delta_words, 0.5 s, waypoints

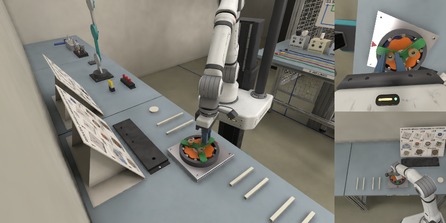R 128 543 600, 0 100 0, -51 0 -86, 23. Camera 619, -3 56 82, 100 4 0

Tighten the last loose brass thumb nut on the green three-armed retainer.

R up 1 cw 62 open 15
